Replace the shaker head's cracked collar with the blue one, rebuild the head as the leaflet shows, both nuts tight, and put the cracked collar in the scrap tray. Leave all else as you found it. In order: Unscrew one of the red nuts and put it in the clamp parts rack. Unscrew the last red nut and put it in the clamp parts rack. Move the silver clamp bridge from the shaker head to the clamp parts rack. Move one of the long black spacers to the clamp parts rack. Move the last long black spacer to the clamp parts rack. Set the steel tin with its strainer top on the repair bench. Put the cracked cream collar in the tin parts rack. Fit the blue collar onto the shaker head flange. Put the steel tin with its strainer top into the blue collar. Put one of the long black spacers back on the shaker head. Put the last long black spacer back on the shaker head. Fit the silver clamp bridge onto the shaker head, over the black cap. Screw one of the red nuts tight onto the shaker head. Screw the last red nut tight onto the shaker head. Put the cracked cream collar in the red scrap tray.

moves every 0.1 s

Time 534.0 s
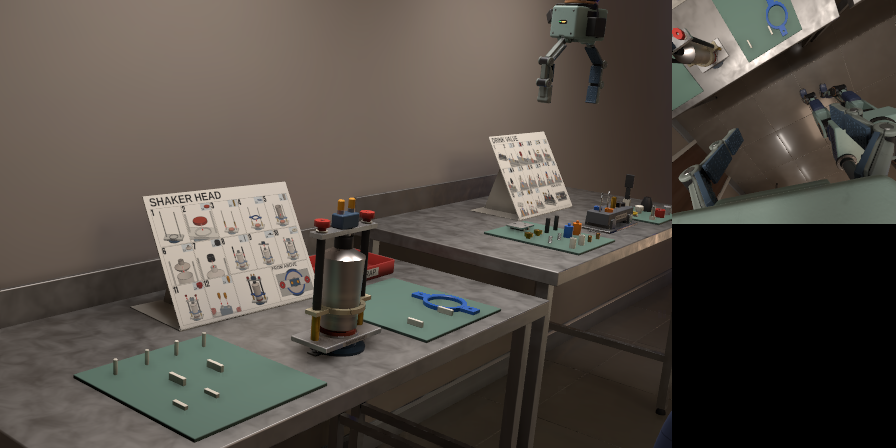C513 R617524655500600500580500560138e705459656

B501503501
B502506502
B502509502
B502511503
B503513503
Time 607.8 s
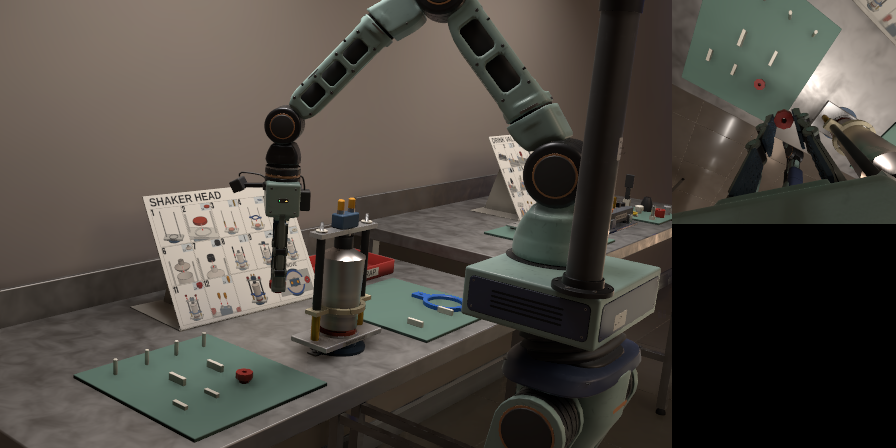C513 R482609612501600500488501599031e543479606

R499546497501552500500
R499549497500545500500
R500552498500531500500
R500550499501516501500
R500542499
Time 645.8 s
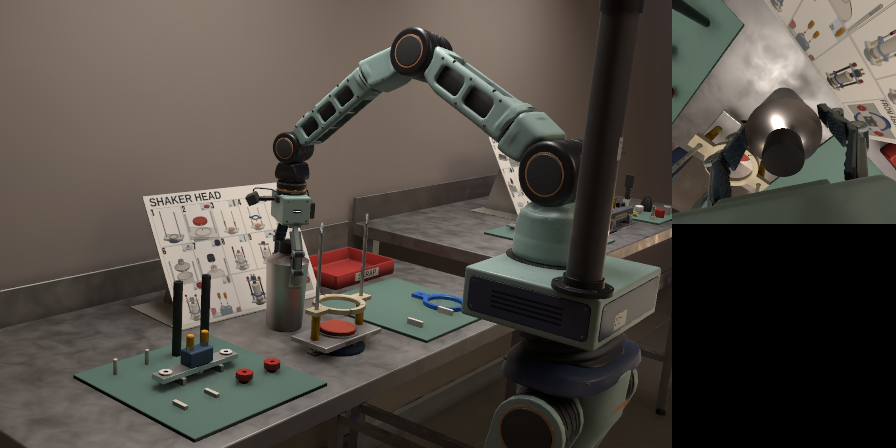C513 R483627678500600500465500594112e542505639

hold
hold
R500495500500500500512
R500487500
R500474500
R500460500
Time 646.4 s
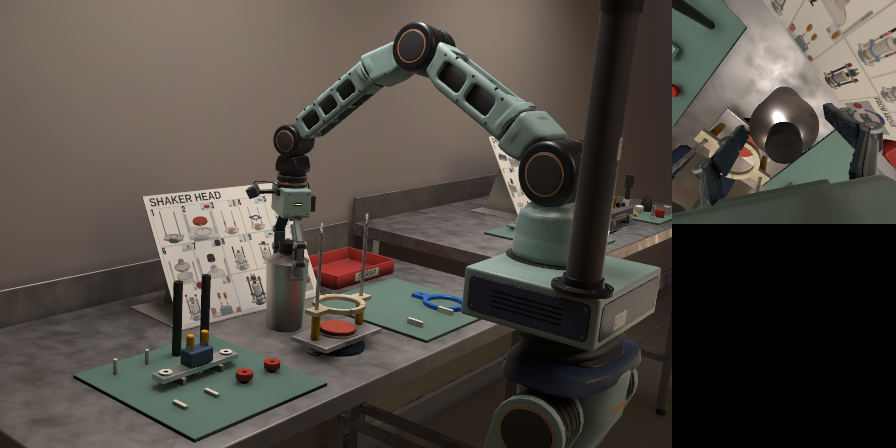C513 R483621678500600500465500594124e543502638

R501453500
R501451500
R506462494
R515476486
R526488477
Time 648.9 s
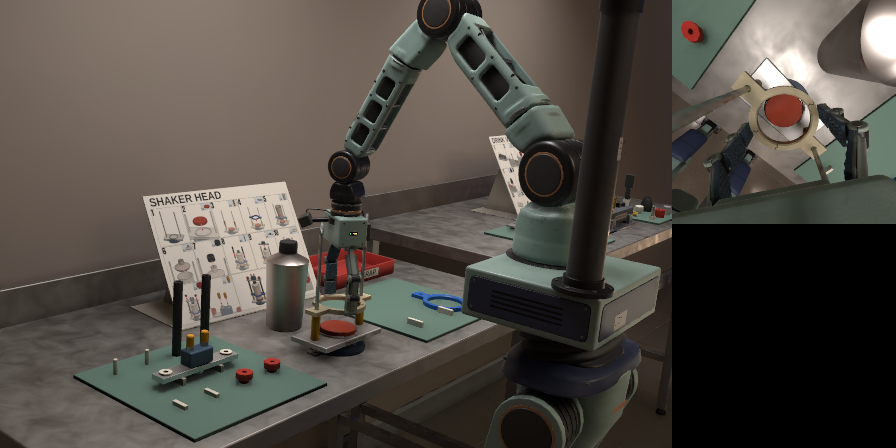C513 R512632654500600500465500594107e552487631

hold
hold
R500501500500500500492
hold
hold
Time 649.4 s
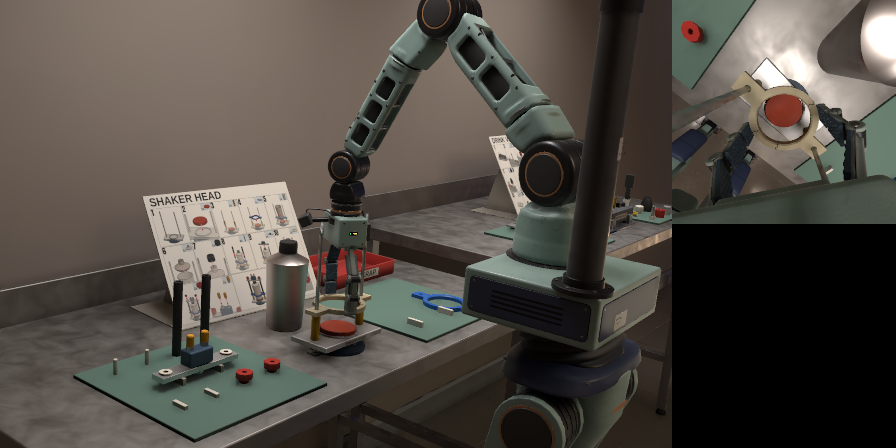C513 R512632654500600500465500594106e552487631

hold
hold
R500491500
R500480500
R500463500
R500451500
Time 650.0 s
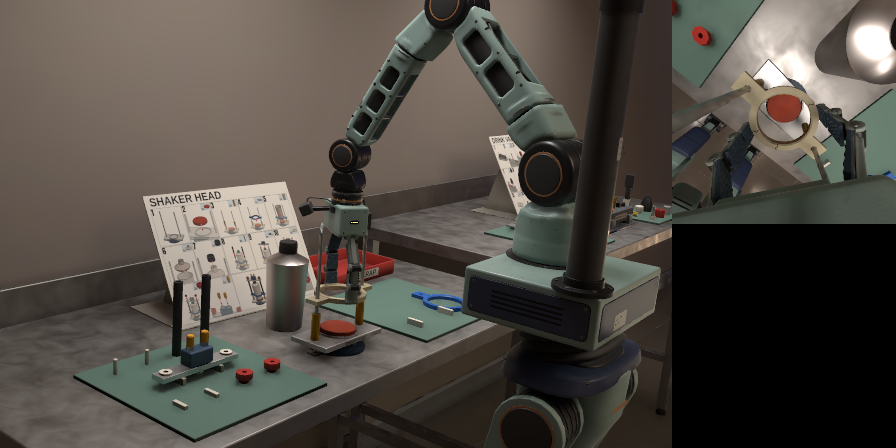C513 R512623654500600500465500594106e556482628

R500446500
R500446500
R500447501
R499446500
R500448500
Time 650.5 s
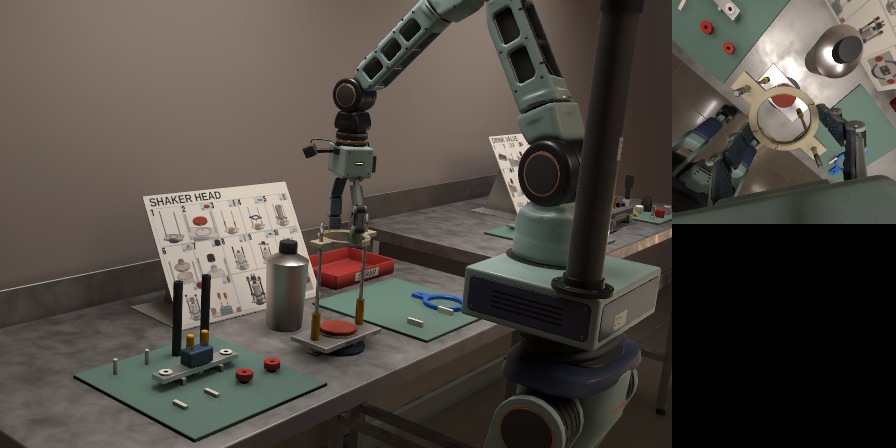C513 R512594654500600500465500594106e569469616

R500452502
R504465512
R509480524
R516493538
R520499546
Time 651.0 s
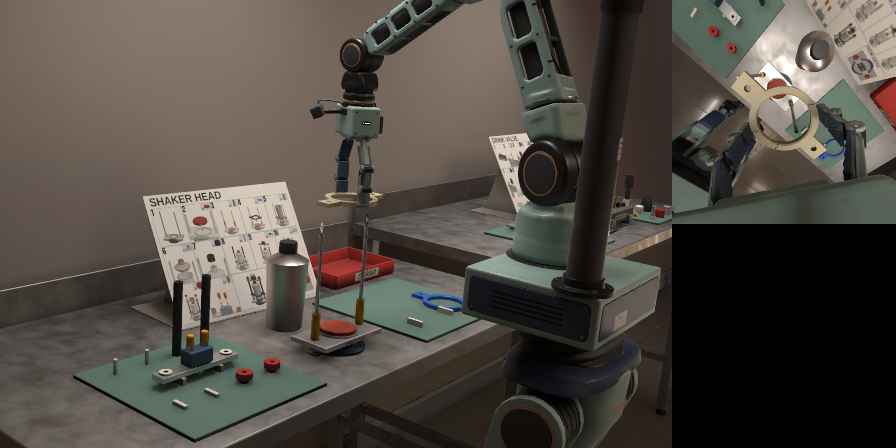C513 R515578664500600500465500594106e574466614

R522501550
R521502550
R520505550
R520509549
R519517547
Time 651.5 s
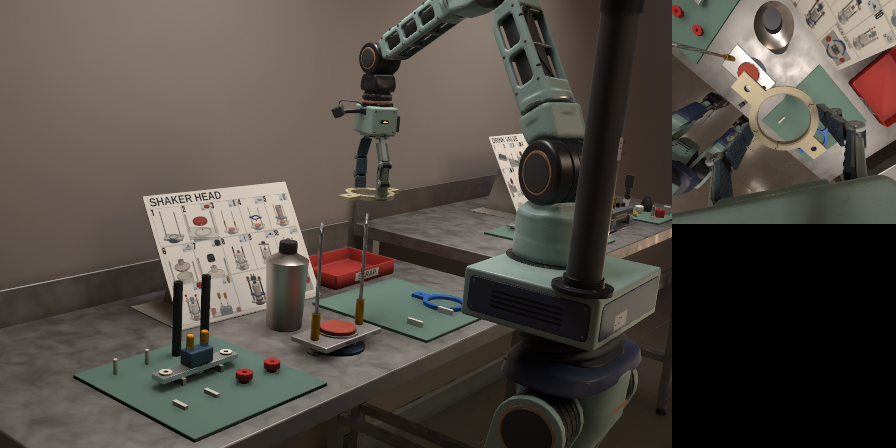C513 R526580691500600499465501594106e574474628

R517525543
R513534539
R510539535
R510541533
R510542532
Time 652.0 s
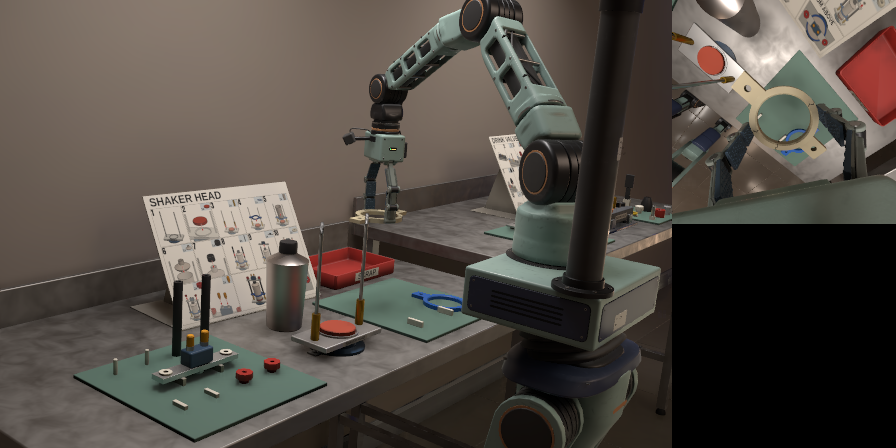C513 R533598713500600499465501594106e573489646

R509542532
R509543533
R509542533
R508542531
R508544529
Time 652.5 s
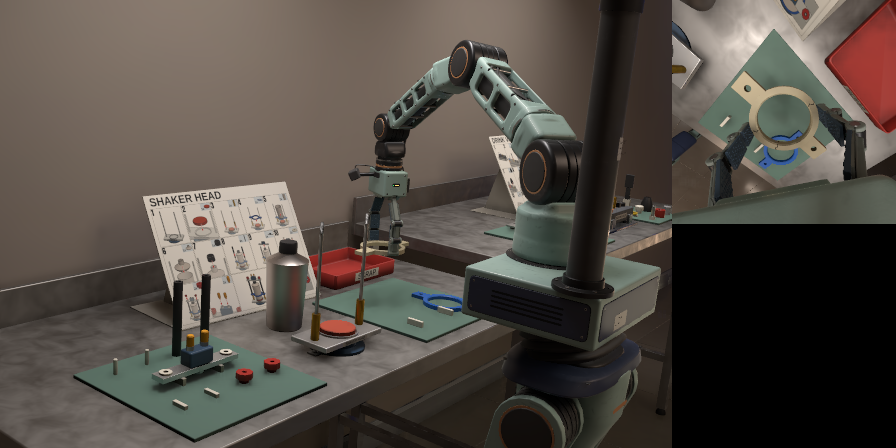C513 R537621730500600499465501594106e572512661

R507546526
R504548517
R501548508
R500540503
R499529501
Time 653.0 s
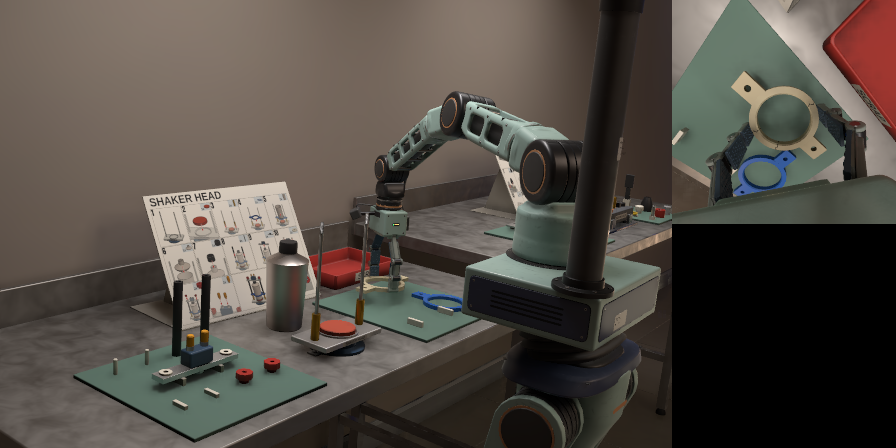C513 R540646738500600499465501594106e571536667

R499518500
R499510499
R499504500
hold
hold
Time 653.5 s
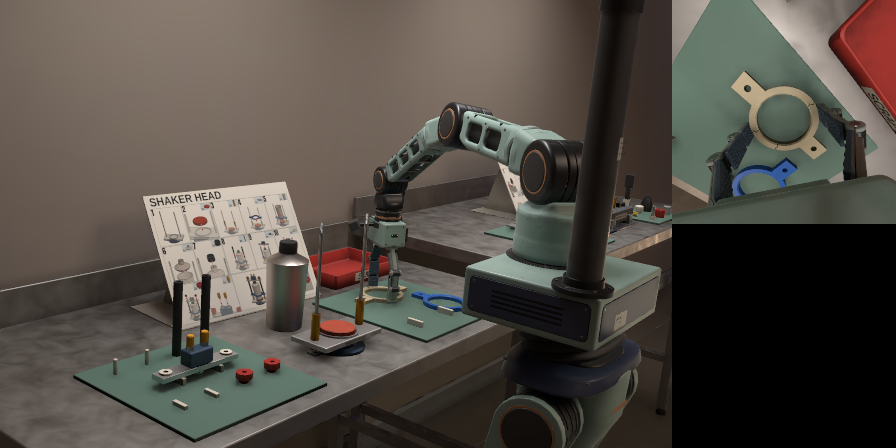C513 R540651738500600500465501594106e570540667

R500501500500500500518
hold
hold
hold
R500500500
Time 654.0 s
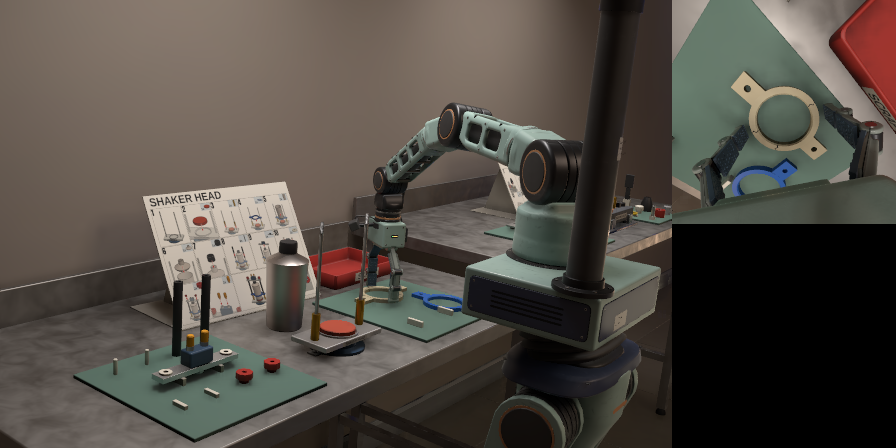C513 R539651738500600500465501594125e570540667

hold
R500496500
R500488500
R502478500500497500500
R506470498500492500500
R516474496500482500500
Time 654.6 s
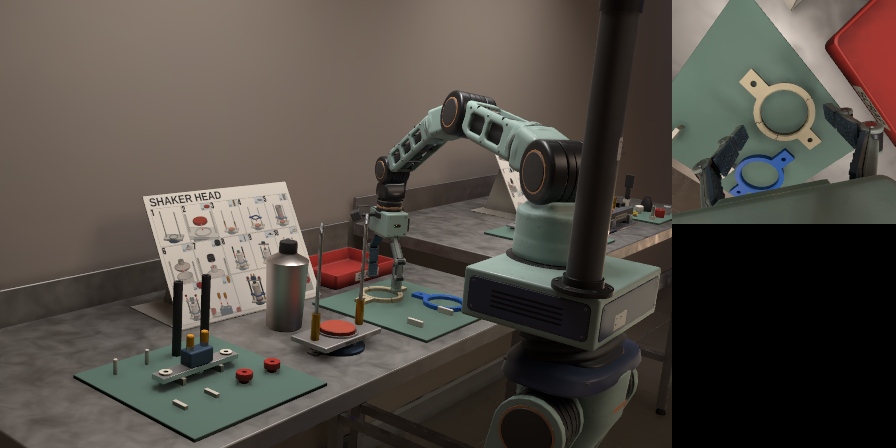C513 R541643738500600500460500592125e571532667

R528485493500468500500
R537496491499458500500
R541500489499453500500
R542501489499451500500
R542501489500451501500
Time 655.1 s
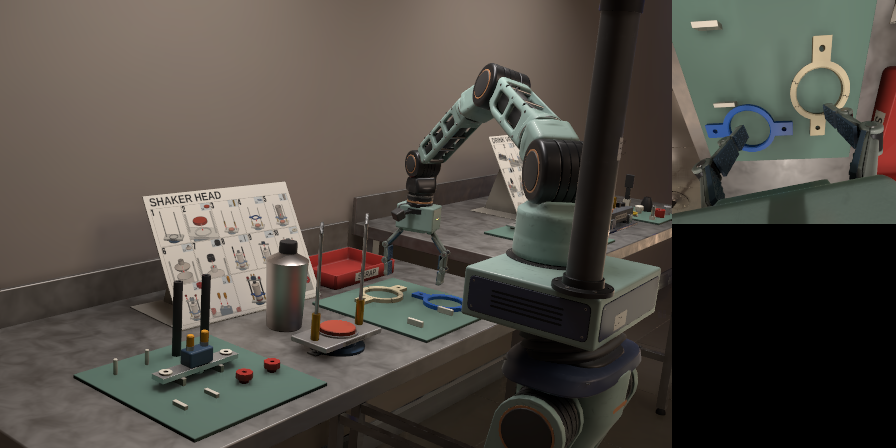C513 R560639734501600500407500538125e588520667

R540501489500453501500
R535501490499458500500
R528501492499467499500e531500498
R518501496500479500500e527503498
R511500498500488500500e518503499
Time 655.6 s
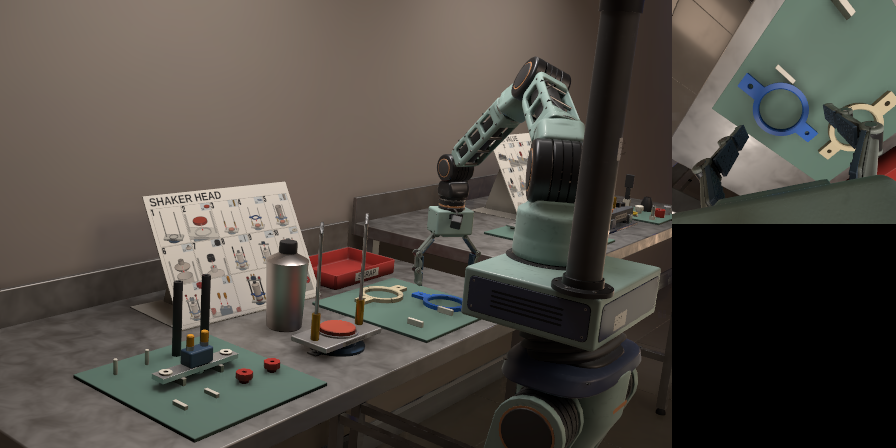C513 R577640730500600500405500469125e607517666

R504500499
hold
hold
hold
hold
R499508500e503508502
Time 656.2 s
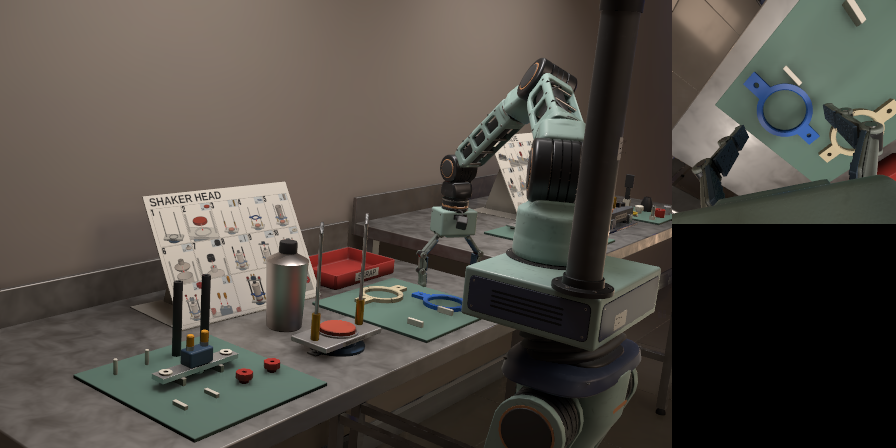C513 R578640729500600500406500466125e608517666

R499516500e506515504
R500522500500501500500e504518505
R500523500
R500518499
R500510500
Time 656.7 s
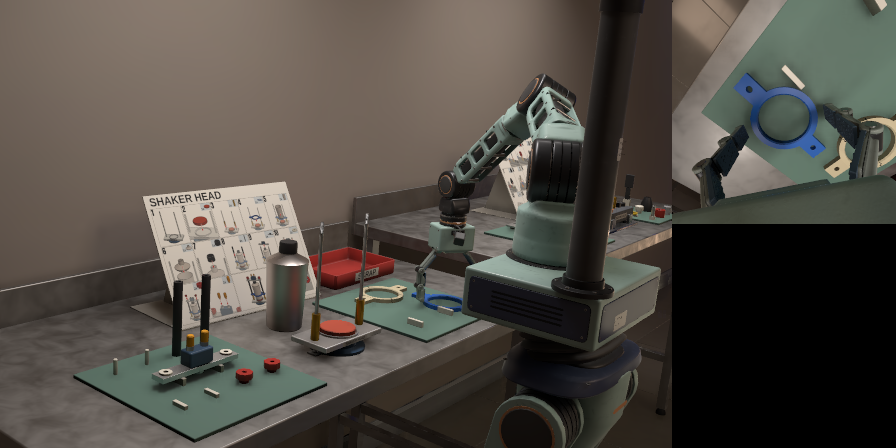C513 R578650729500600500406500466125e609525668

hold
hold
R500500500500500500476
hold
R500501500
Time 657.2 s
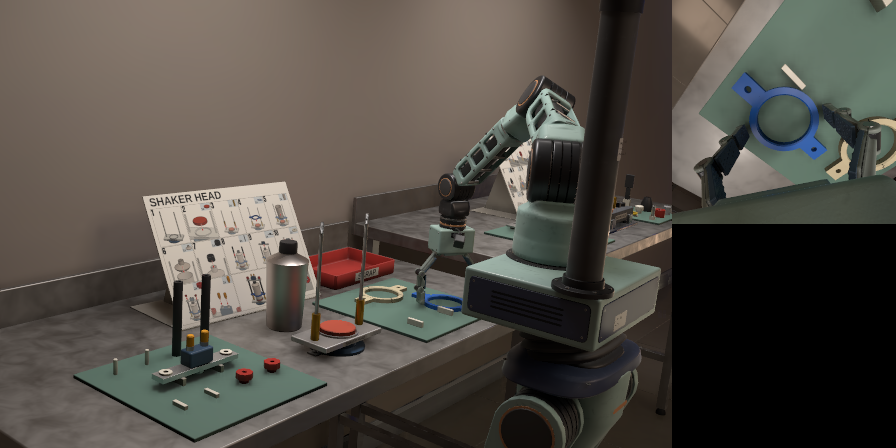C513 R578651729500600500406500467118e609526668

hold
hold
hold
R500500500500500500492
hold
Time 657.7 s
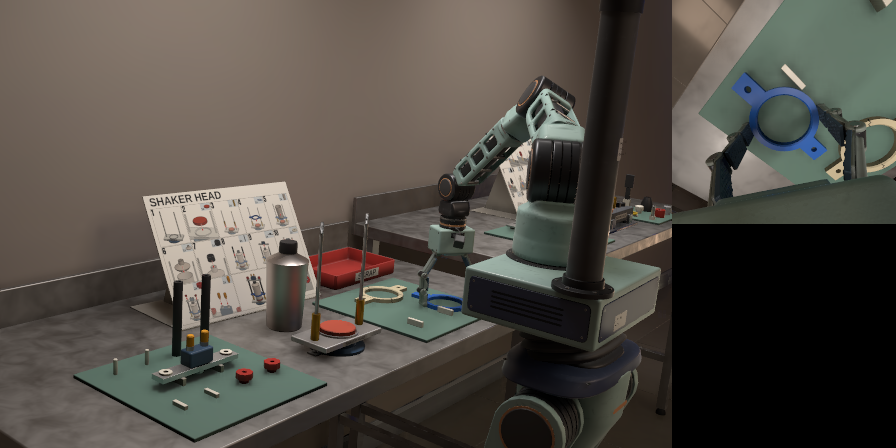C513 R578651729500600500406500467106e609526668

hold
hold
hold
R500490500
R500478500500501500500
R499461500500504500500
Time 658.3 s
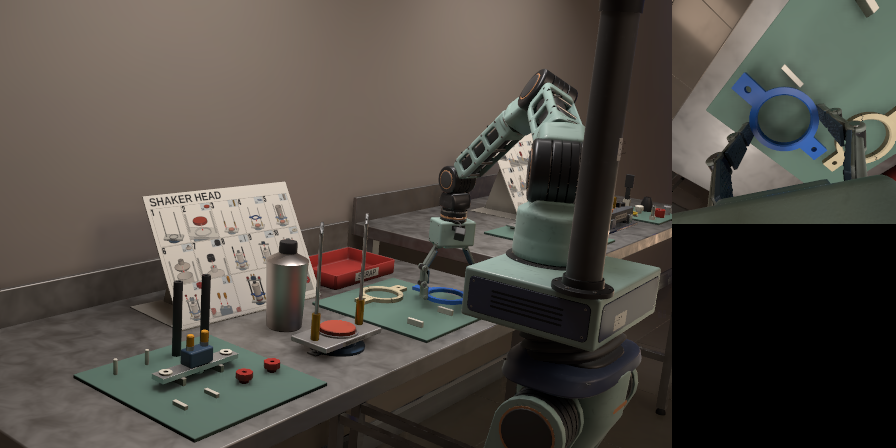C513 R578645729500600500405500468106e610523667

R498451498499510500500
R496445496499522500500
R493444493500533500500
R492445492500539500500
R492444492499541500500
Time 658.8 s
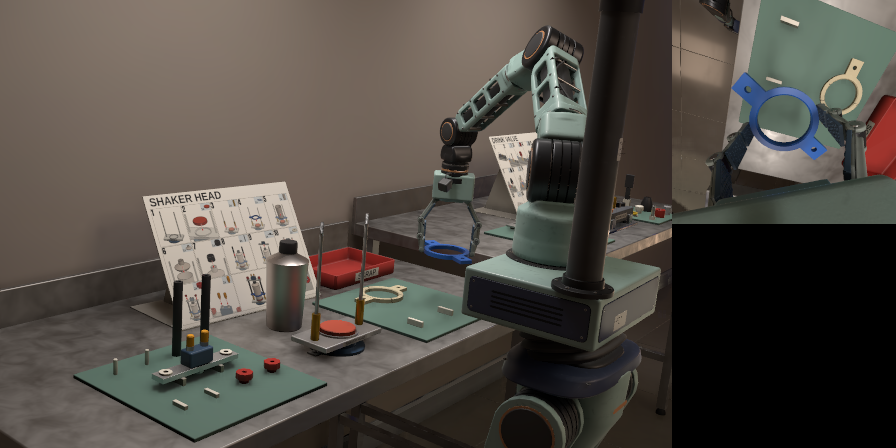C513 R575615726500600501402500521106e607502658

R492445492499541500500
R491446491499540500500
R490446490499540500500
R487447488499539500500
R481454481499535500500
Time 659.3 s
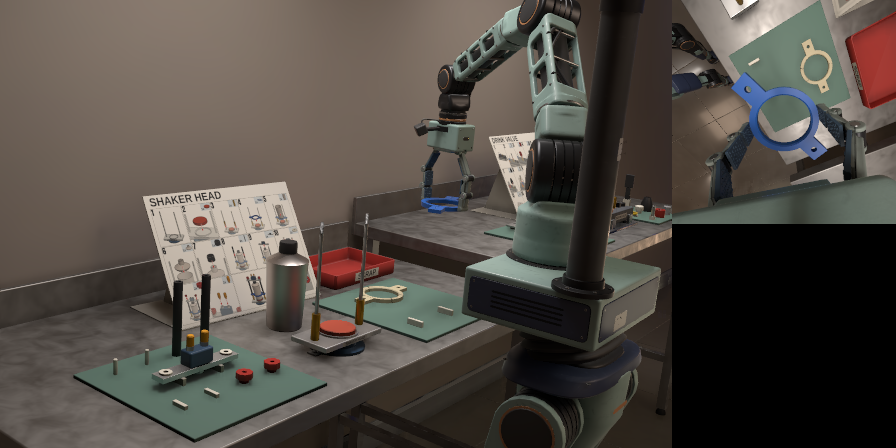C513 R570589721500600501438499578106e600484645

R475463474499528500500
R468475466499519499500
R464486462499511499500
R462495460
R463499460
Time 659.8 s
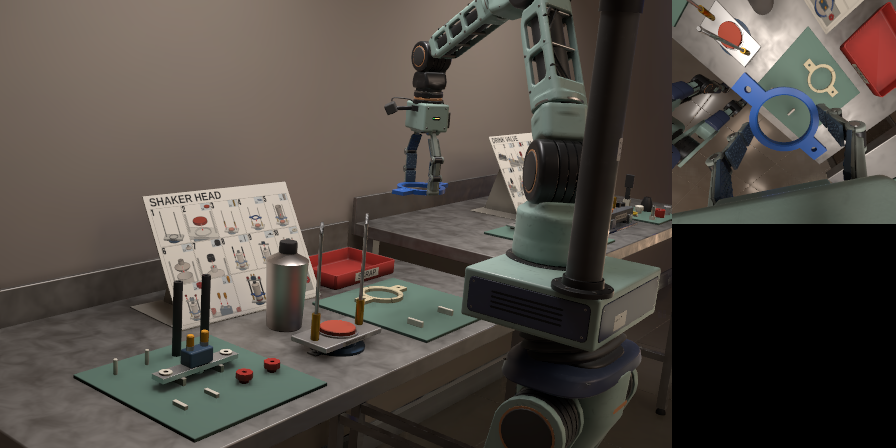C513 R552577700501600500466500594106e592472631

R462500459
R461500458
R462500459
R462500459
R462500460
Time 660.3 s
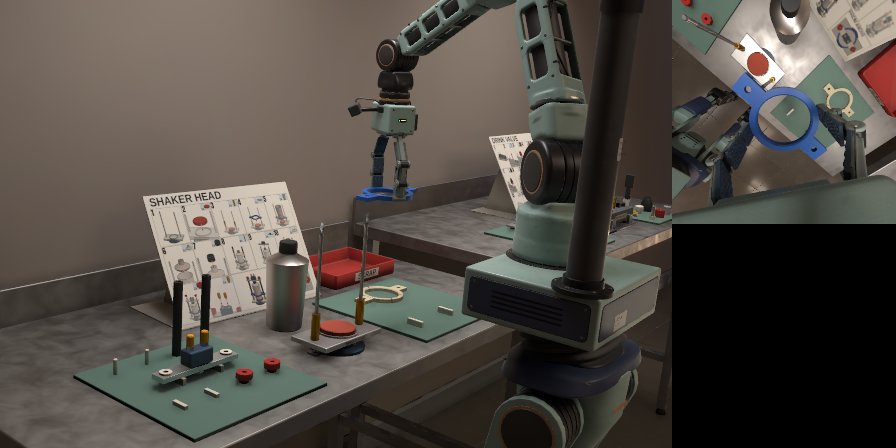C513 R531577677501600500466500594106e585467620

R462500459
R463500460
R463501460e490498493
R469503467500500501500e492500497
R477507475
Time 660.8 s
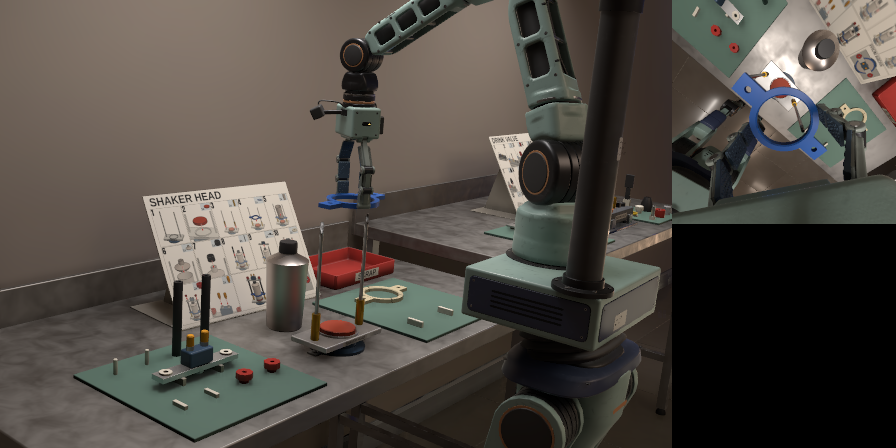C513 R514578656501600500466500594106e579466615

R488511487
R496513496
R500509500
hold
hold
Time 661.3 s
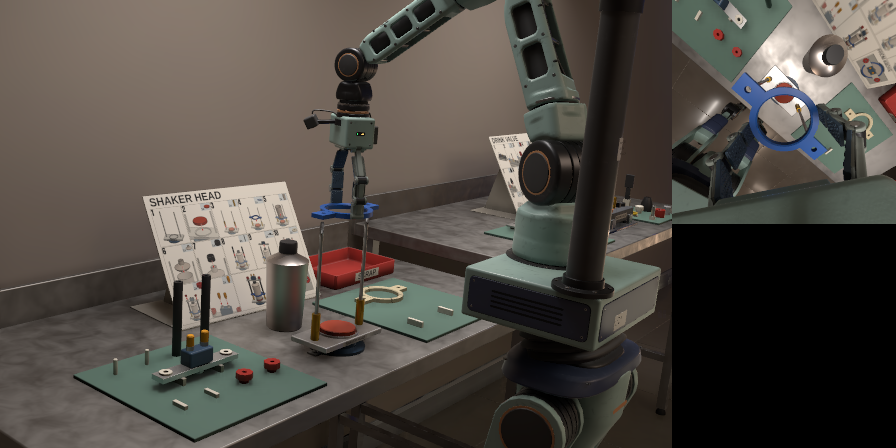C513 R512582654500600500466500594106e577467617

R500500500
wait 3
R500501500
R500503500
R500504500
R499505500
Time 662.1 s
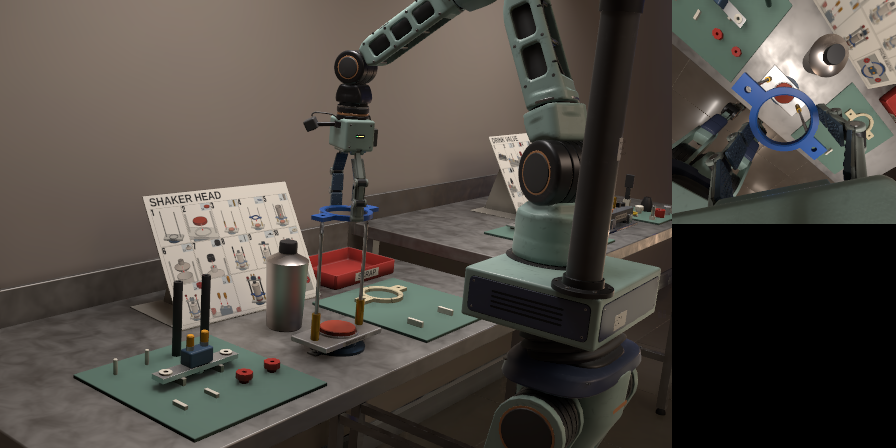C513 R512584654500600500466500594106e577467617

R499505500
R500505500
R501505500
R501505500
R500505500
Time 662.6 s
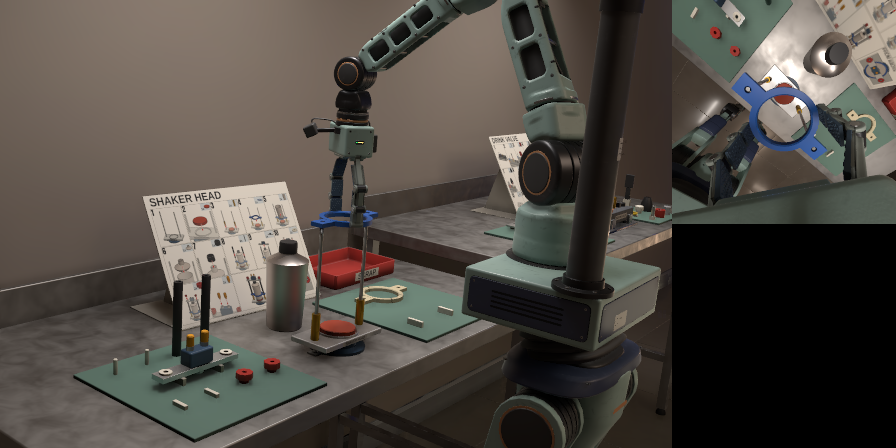C513 R512587654500600500465500594106e576468618

R499504500
R500505500
R500505500
R500505500
R500505500
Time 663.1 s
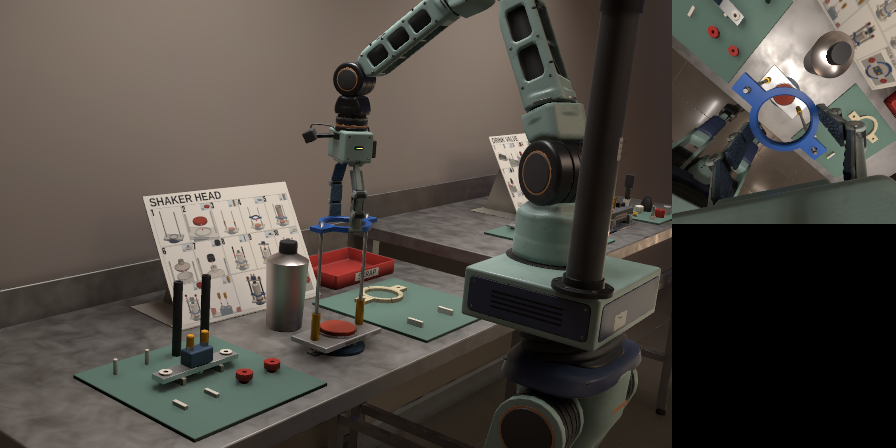C513 R511589654500600500466500594106e575469620

R500505500
R500505500
hold
R500501499
hold
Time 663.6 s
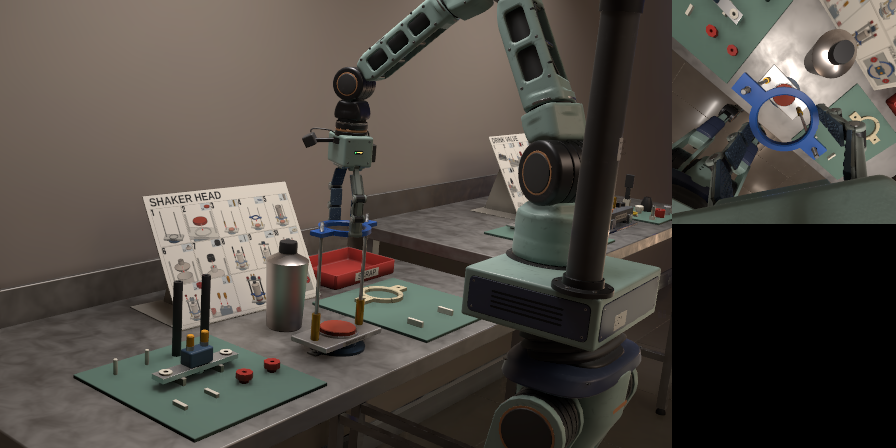C513 R511591654500600500466500594106e574469620

R500500500
hold
R500504500
R500513500
R500525500
R500537500
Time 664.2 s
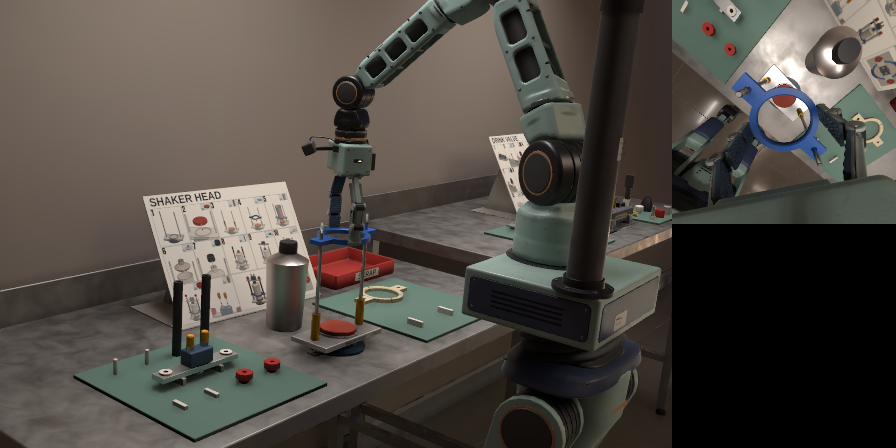C513 R511597654500600500465500594106e572472623

R500544500
R500546500
R501546500
R500544500
R500538500
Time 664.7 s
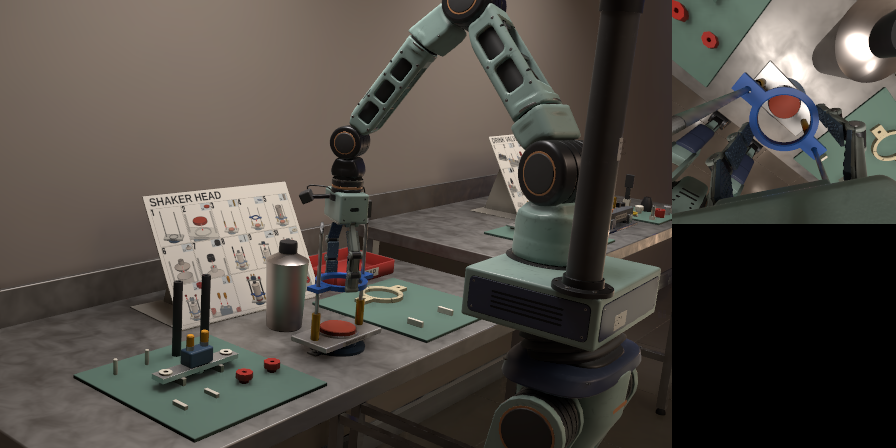C513 R512622654500600499466501594106e561483633

R500527500
R501518500
R501511500
R500506500
hold
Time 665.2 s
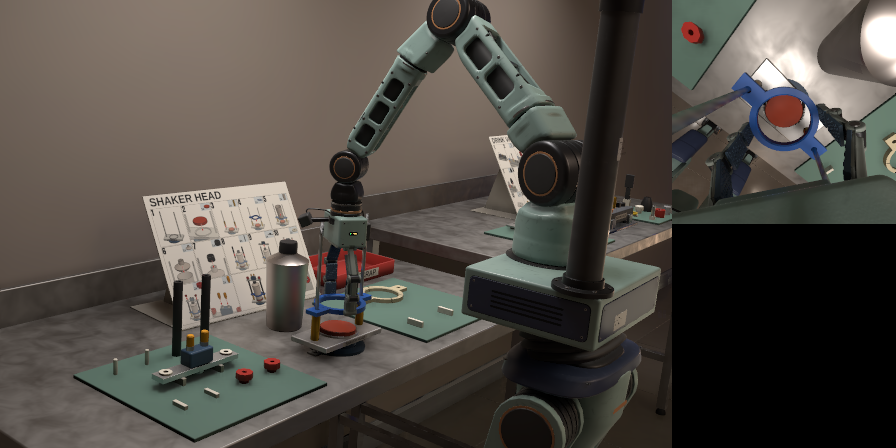C513 R512632654500600500466500594106e557488636

hold
R500500500500500500518
hold
hold
hold
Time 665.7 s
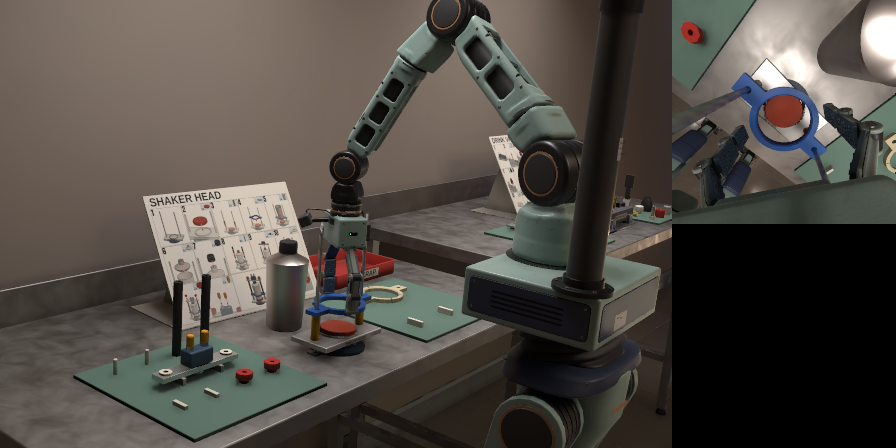C513 R512632654500600500466500594124e557488636

R500499500
R500492500
R500482500
R500466500
R500455500
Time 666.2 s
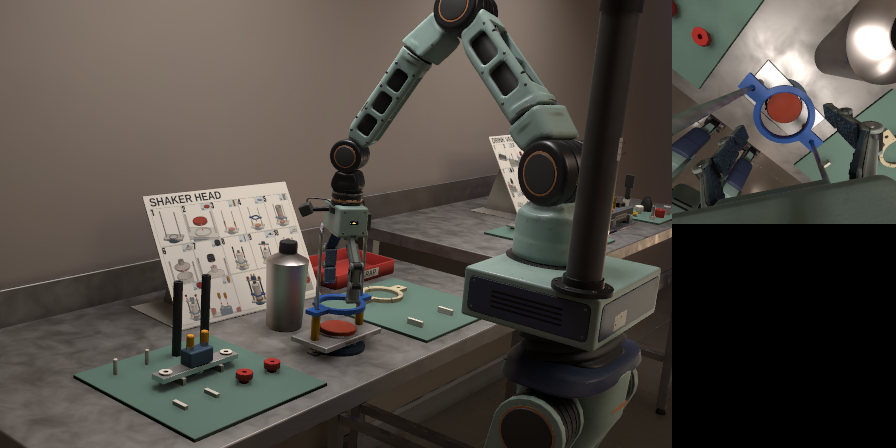C513 R512624654500600500466500594124e561483633

R499450500
R499452501
R495460505
R488469511499500499488
R477484520
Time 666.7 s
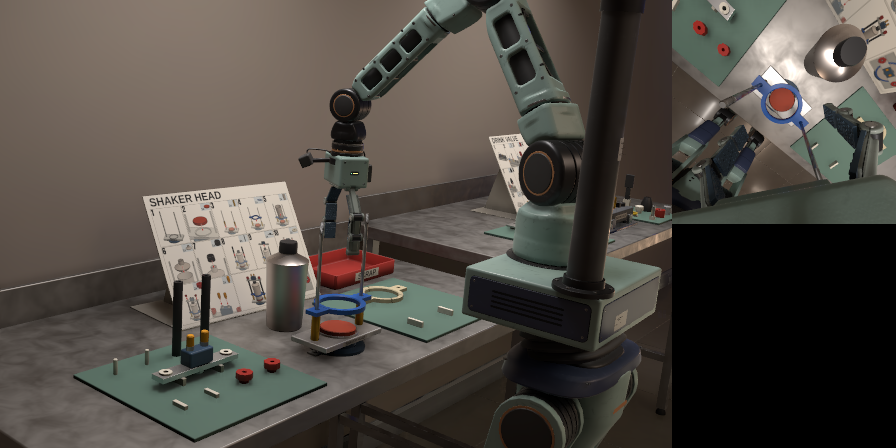C513 R509600656500600500466500594123e569474626

R467496529
R462502534
R461502534
R465501531
R470501527
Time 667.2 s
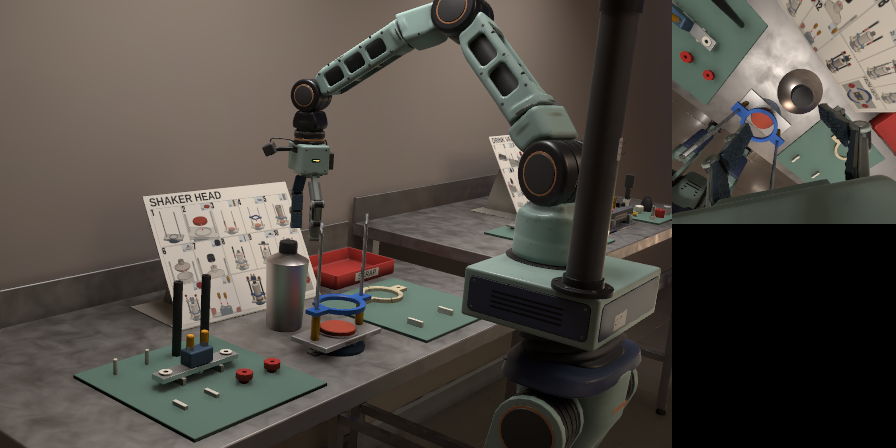C513 R489599673501600499466501594112e557488636

R478501519501499501500
R487501512
R494500505
hold
hold
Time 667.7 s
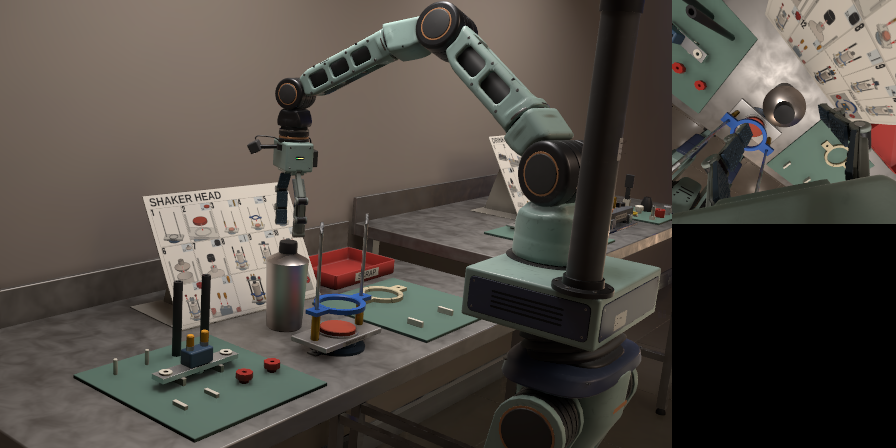C513 R482600678500600499465501594112e552494639

hold
hold
R500510500
R500523500
R500539500
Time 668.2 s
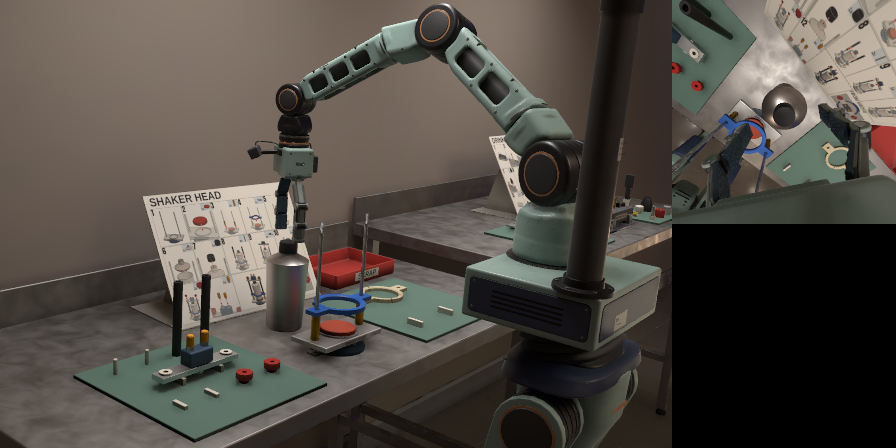C513 R483604678500600500465500594112e552496640

R500549500e492523512
R500547500e492523511
R500538500e493519508
R499524500
R500514500
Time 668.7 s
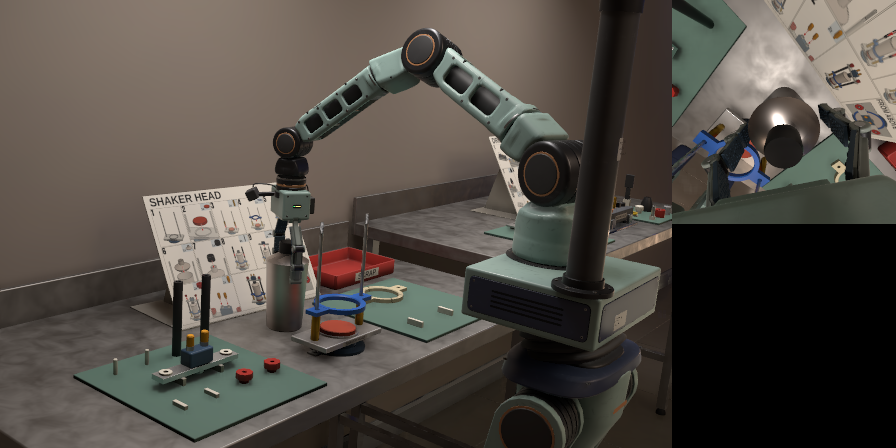C513 R482626678500600499465501594112e547507645

R500505500
hold
hold
R500500500500500500460
R500500500500500500460
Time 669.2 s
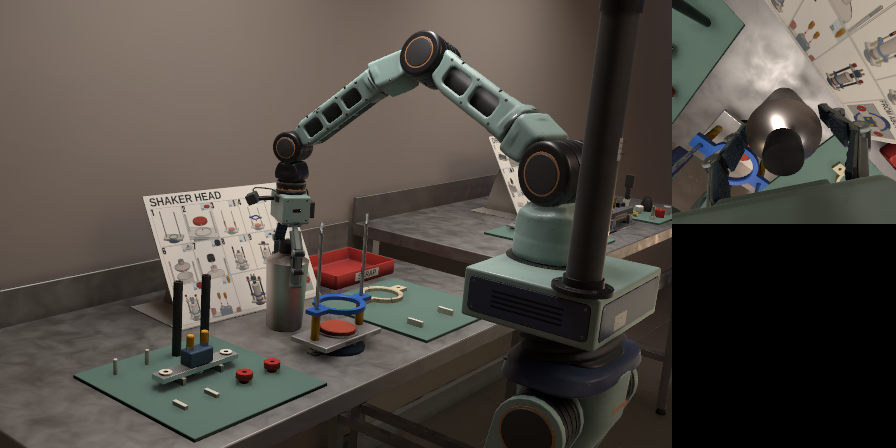C513 R482627678500600500465500594109e547508645

R500501500500500500460
R500501500500500500466
hold
hold
hold
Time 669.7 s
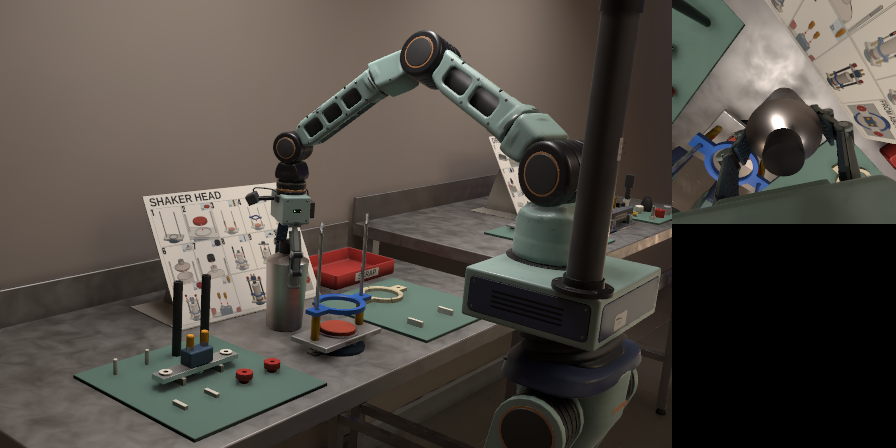C513 R482627678500600500465500594089e547507645

hold
R500491500
R500480500
R499462500
R500449500
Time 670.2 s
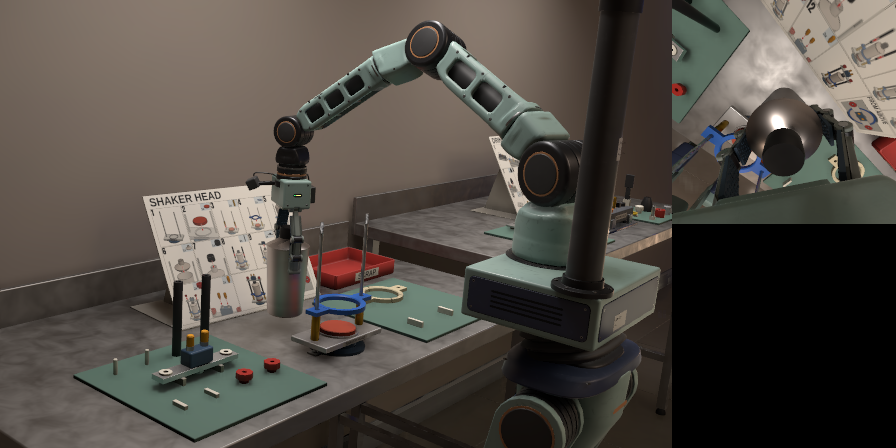C513 R482616678500600500465500594089e549503643

R501445500
R503447498
R512455490
R523467479
R533481471
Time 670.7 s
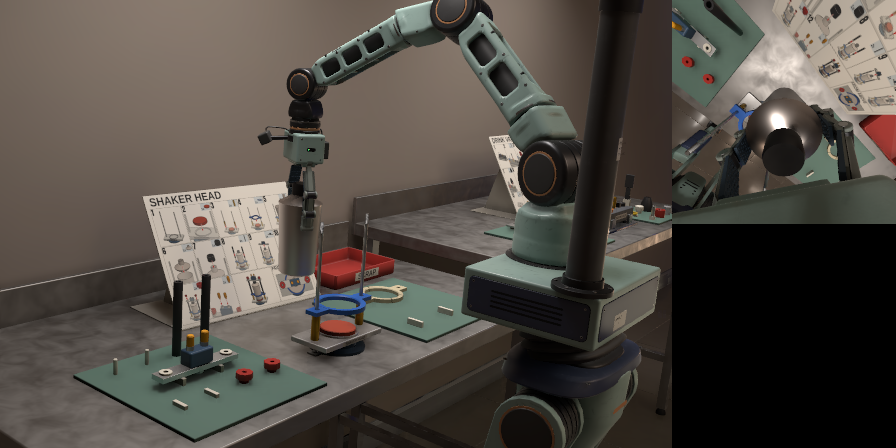C513 R489593672499600500465499594089e558487635

R538492467
R541497465
R539498466
R532505472
R523514480
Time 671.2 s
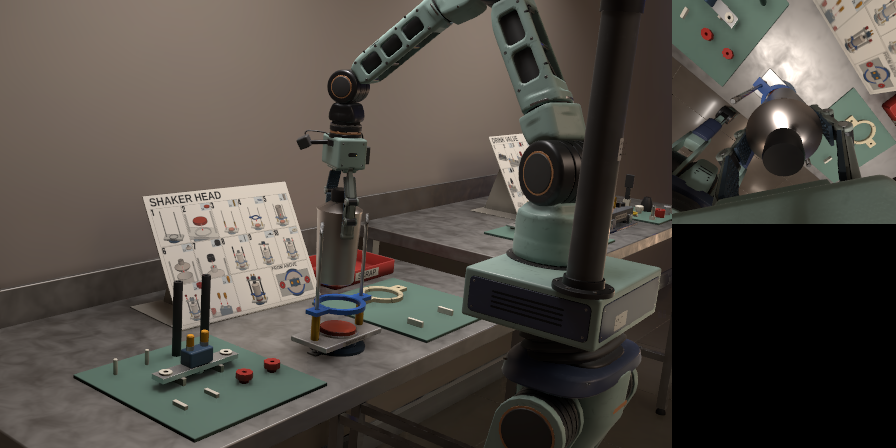C513 R508593657499600500465499594089e571472623

R512525489
R504531497
R500532500500500500500
R500529500
R501525499
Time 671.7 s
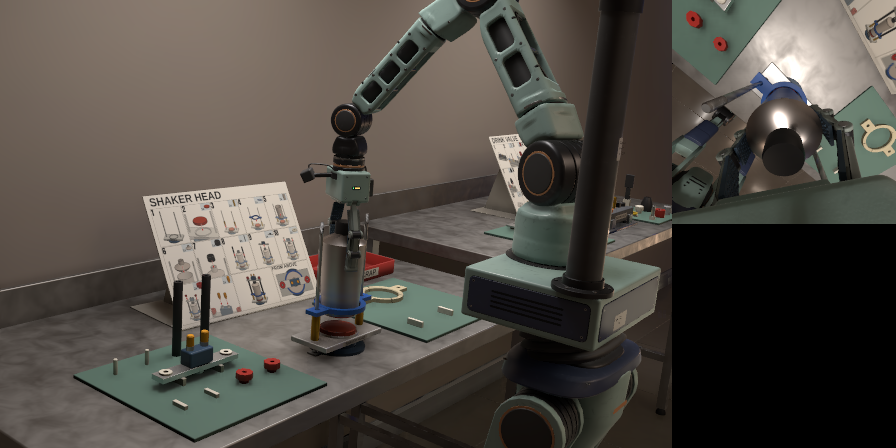C513 R512610654500600500465500594089e567476628

R500521500e493511511
R500515500
R500509500
hold
R500500500
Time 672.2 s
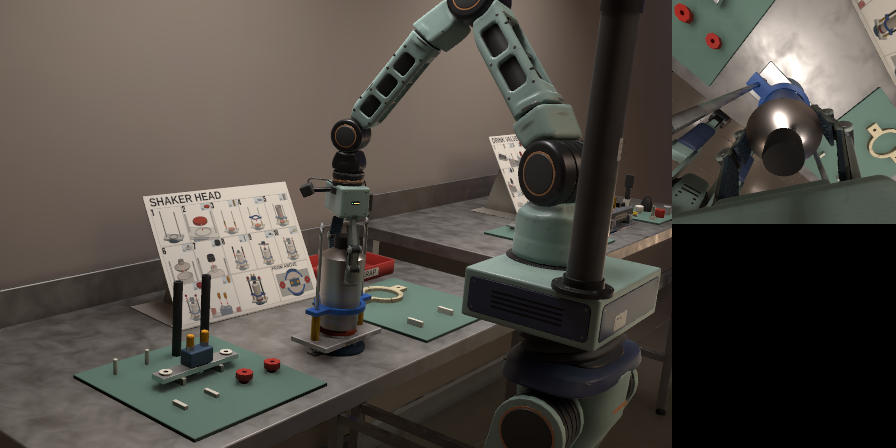C513 R512616654500600500465500594089e564480631

hold
hold
R500499500
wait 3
R500500500500500500522
hold
hold
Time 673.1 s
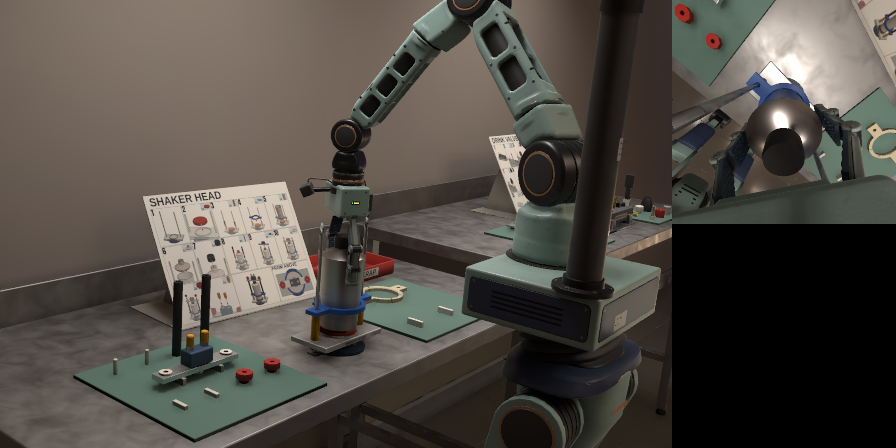C513 R512616654500600500465500594101e564480631

hold
hold
hold
R500497500
R500488500
R500476500
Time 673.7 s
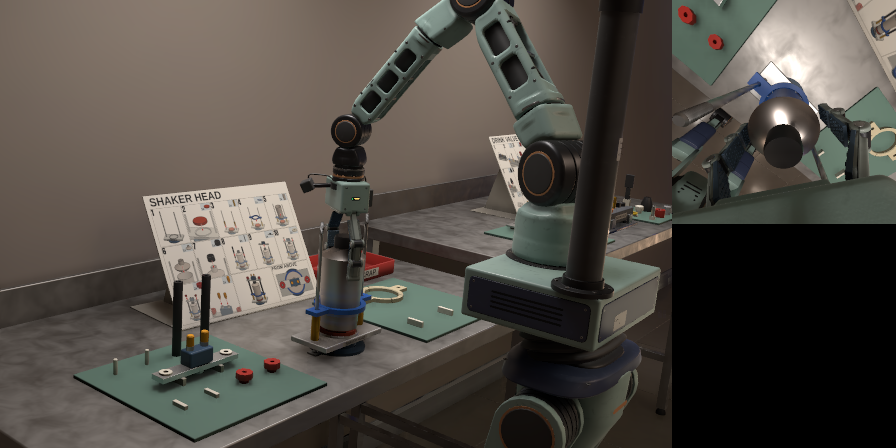C513 R512614654500600500465500594112e565479630

R500461500
R500451500
R500447500
R498449500500501499500
R495457499500503499500
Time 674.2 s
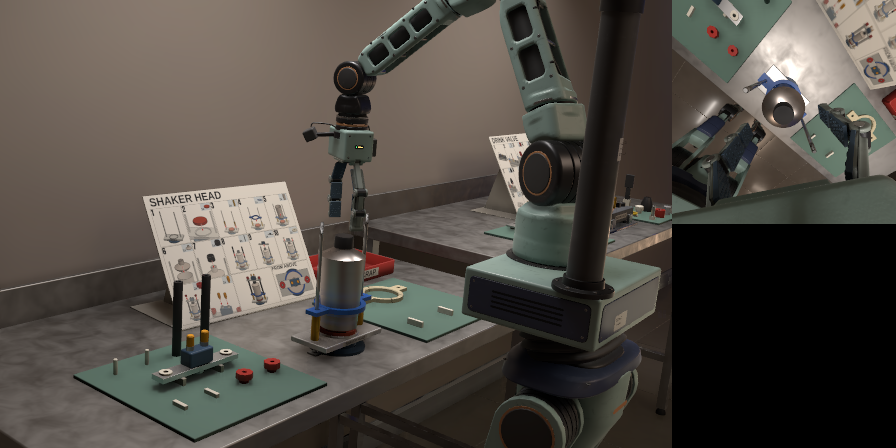C513 R511586654500600501466499594112e575469619

R486470497499507500460
R470485495499516500460
R456496493499523499460
R448501491500526499460
R447502490500528500460
